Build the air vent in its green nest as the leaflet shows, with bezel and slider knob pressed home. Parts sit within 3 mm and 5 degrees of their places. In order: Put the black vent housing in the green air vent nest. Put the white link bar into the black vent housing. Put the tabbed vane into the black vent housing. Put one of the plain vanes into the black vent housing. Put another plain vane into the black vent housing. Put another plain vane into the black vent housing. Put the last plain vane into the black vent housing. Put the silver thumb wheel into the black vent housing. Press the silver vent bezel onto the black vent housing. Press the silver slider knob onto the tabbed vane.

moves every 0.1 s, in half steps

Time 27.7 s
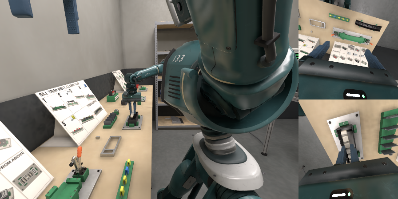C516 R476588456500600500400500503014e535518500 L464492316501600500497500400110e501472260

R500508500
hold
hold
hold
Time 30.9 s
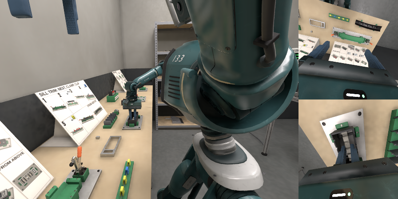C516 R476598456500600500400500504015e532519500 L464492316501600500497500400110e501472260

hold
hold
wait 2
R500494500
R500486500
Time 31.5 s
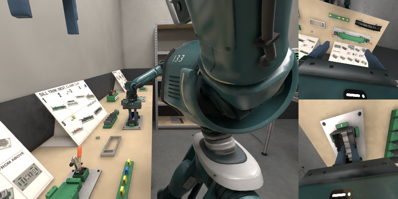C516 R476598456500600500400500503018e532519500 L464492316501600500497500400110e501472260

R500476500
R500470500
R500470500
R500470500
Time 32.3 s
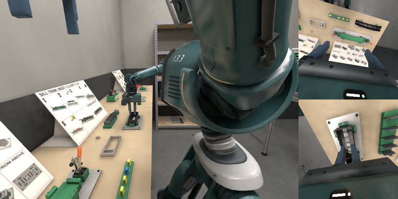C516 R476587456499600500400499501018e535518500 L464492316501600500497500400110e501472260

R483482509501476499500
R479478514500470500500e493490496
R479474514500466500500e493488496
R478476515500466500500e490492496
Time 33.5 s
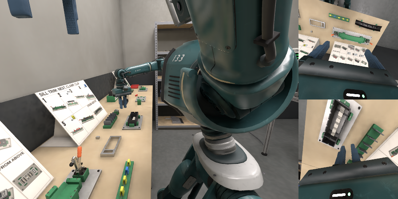C516 R459580465500600500426500433018e526514499 L464492316501600500497500400110e501472260

R470500516500466500500
R470500516500466500500
R471500517500466500500
R472500515501466501500
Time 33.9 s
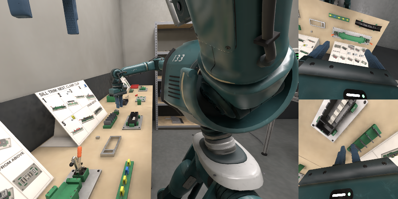C516 R452580469501600500446500416018e521513497 L464492316501600500497500400110e501472260

R470500516501466501500e480490492
R470500516500468500500
R470500516500468500500
R471504517500466500500
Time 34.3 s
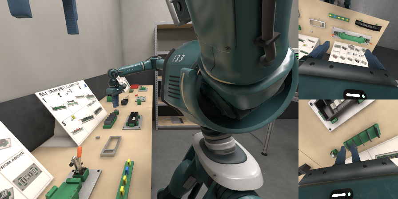C516 R446580472501600500469500405018e516511495 L464492316501600500497500400110e501472260

R471514517500466500500
R472528515500468500500
R478534512500474500500
R486532509499480501500
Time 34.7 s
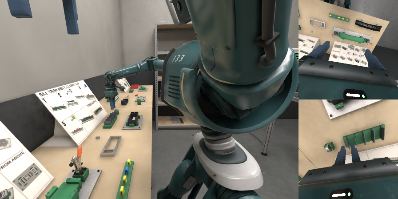C516 R440585475501600500492500400018e511513493 L464492316501600500497500400110e501472260

R493518505
R499504501501498501500
hold
R500500500
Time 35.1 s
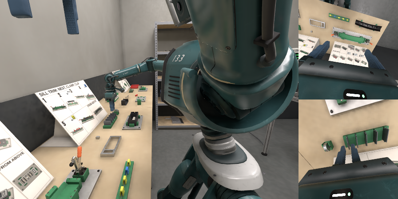C516 R439587476500600500497500400018e510513493 L464492316501600500497500400110e501472260

R500502500500500500496
R499506501
R499510501
R500518500
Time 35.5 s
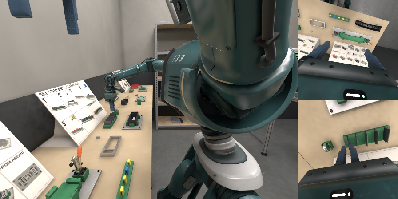C516 R439589476500600500497500400014e510514493 L464492316501600500497500400110e501472260

R501524501499500501500
R500526503
R499524501
R499520499
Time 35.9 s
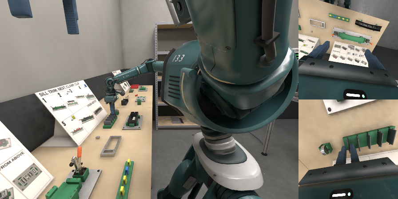C516 R439594477500600499497499400014e509516493 L464492316501600500497500400110e501472260

R500514500
R500508500
hold
hold
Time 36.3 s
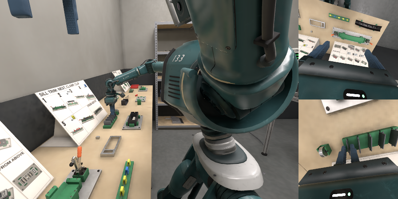C516 R439596476500600499497499400014e508516492 L464492316501600500497500400110e501472260

hold
R501500499500500500496
hold
R501500499500500500497
hold
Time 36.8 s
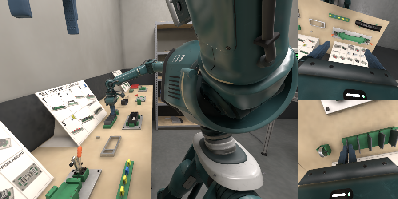C516 R439596476500600499497499400004e509516493 L464492316501600500497500400110e501472260

R500498500500500500497
hold
hold
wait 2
R500496500500500500506
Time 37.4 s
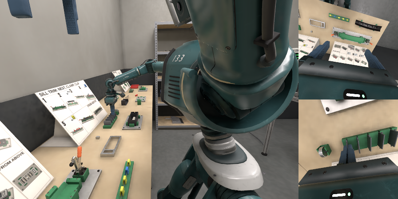C516 R439596476500600499497499400002e509516493 L464492316501600500497500400110e501472260

R500490500
R500482500
R500476500e500488500
R500478500
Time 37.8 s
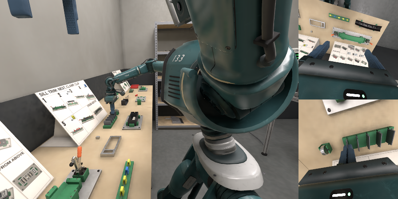C516 R439592476499600499497499400002e509515493 L464492316501600500497500400110e501472260

R500484500
R506480500
R511472499
R520462496
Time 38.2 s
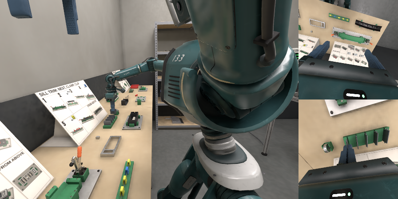C516 R440587476499600499497499400002e511513494 L464492316501600500497500400110e501472260

R528458490
R542468481
R552482472
R557488470
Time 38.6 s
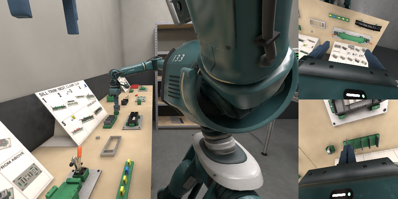C516 R449580472499600500497500400002e520513497 L464492316501600500497500400110e501472260

R558488469
R557492468
R554496465
R552500464
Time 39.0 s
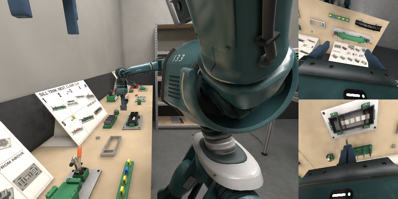C516 R462579465499600500497500400002e529515499 L464492316501600500497500400110e501472260

R552504464
R552510464
R548514468
R534520477
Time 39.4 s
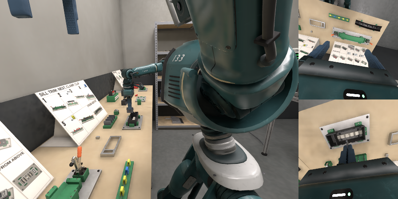C516 R473580457499600500497500400002e534516500 L464492316501600500497500400110e501472260

R521522486
R511516494
hold
R500500500
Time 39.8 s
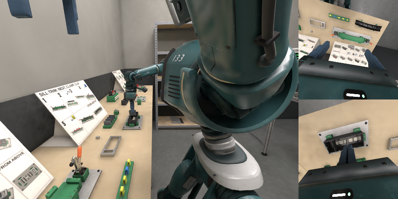C516 R476584455500600499497499400002e535517501 L464492316501600500497500400110e501472260

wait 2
R501500501
R501500501503500500500
R501502501
R500502500500500500500
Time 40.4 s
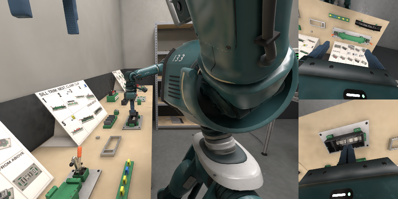C516 R476584456500600501497501400002e535517500 L464492316501600500497500400110e501472260

R500504500
hold
R501502499
R501502499
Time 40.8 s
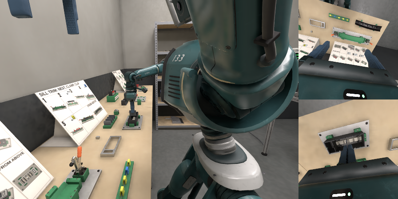C516 R476584455500600500497500400002e535517501 L464492316501600500497500400110e501472260

R500504500
R500504500
R500506500
R500508500
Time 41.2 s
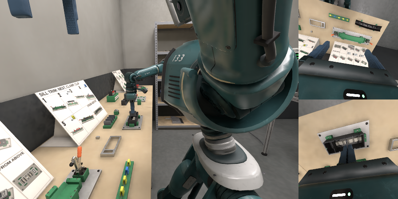C516 R476585455500600500497500400002e535517500 L464492316501600500497500400110e501472260

R499510501
R499510501
R500510500
R501510499
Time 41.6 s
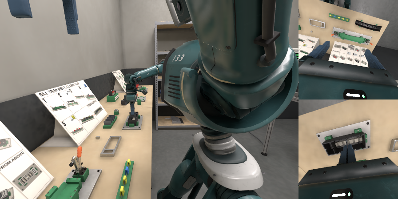C516 R476588455500600500497500400002e535518500 L464492316501600500497500400110e501472260

R501510501
R501508501
R500508500
R499508499
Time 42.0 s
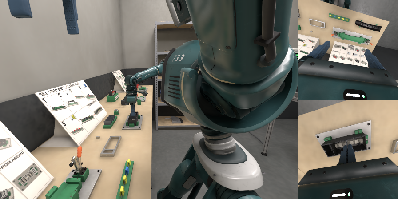C516 R476590456500600500497500400002e535518500 L464492316501600500497500400110e501472260

R500506500
R500504500
R500504500
R500504500
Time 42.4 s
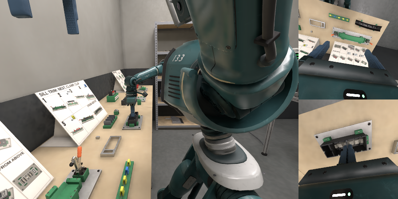C516 R476591456499600500497500400002e534518500 L464492316501600500497500400110e501472260

R500504500
R500504500
R500504500
R500504500
